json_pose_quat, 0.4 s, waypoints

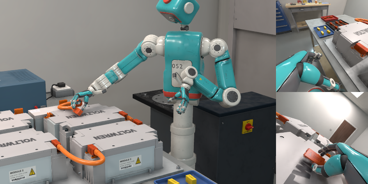R 346 -389 1011, 55 -10 -83, 53 -73 44, 25, tips 10 15 82, 15 50 83, 4 49 83, -6 26 43, -14 26 39. L 242 -7 1019, 34 -66 -67, -70 -66 29, 63, tips 10 8 81, 14 -69 82, 3 -70 83, -8 -70 80, -19 -69 68. Camera 2035 299 1588, -93 -24 -27, -25 97 0
{"right": {"position": [0.346, -0.389, 1.011], "rotation": [0.149, 0.895, 0.338, 0.251], "gripper": 0.025, "thumb": [0.010, 0.015, 0.082], "index": [0.015, 0.050, 0.083], "middle": [0.004, 0.049, 0.083], "ring": [-0.006, 0.026, 0.043], "little": [-0.014, 0.026, 0.039]}, "left": {"position": [0.242, -0.007, 1.019], "rotation": [0.275, 0.859, -0.310, 0.300], "gripper": 0.063, "thumb": [0.010, 0.008, 0.081], "index": [0.014, -0.069, 0.082], "middle": [0.003, -0.070, 0.083], "ring": [-0.008, -0.070, 0.080], "little": [-0.019, -0.069, 0.068]}}

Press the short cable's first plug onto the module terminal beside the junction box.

{"right": {"position": [0.350, -0.389, 1.006], "gripper": 0.031, "thumb": [0.010, 0.009, 0.082], "index": [0.015, 0.052, 0.083], "middle": [0.004, 0.051, 0.083]}, "left": {"position": [0.241, -0.007, 1.020], "rotation": [0.275, 0.859, -0.310, 0.301]}}
